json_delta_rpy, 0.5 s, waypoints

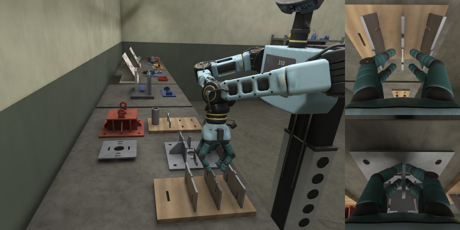R 370 3 44, 23 1 -97, 0 100 1, 0, tips 19 -5 131, 19 10 131, -19 8 131, -19 -7 130. L 438 265 121, 1 20 -98, -100 1 -1, 28, tips 19 22 131, 19 -22 131, -19 -22 131, -19 22 131. Base. Camera 659 820 498, -14 -93 -35, -99 14 3

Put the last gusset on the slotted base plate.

{"right": {"position": {"x": -1.0, "y": -1.2, "z": -7.5}, "rotation": {"roll": 1.6, "pitch": 0.3, "yaw": 1.8}, "thumb": {"thumb_x": 0.0, "thumb_y": 21.0, "thumb_z": -12.0}, "index": {"index_x": 0.0, "index_y": -33.2, "index_z": -22.5}, "middle": {"middle_x": 0.0, "middle_y": -31.9, "middle_z": -22.3}, "ring": {"ring_x": 0.0, "ring_y": 30.9, "ring_z": -21.7}}, "left": {"position": {"x": 0.0, "y": -0.4, "z": 0.2}, "rotation": {"roll": 0.1, "pitch": 0.0, "yaw": 0.0}, "index": {"index_x": 0.0, "index_y": -0.6, "index_z": -0.1}, "middle": {"middle_x": 0.0, "middle_y": -0.6, "middle_z": -0.1}, "ring": {"ring_x": 0.0, "ring_y": 0.2, "ring_z": 0.0}}, "base": {"forward": 0.1, "left": 0.2, "turn_left": 0.0}}
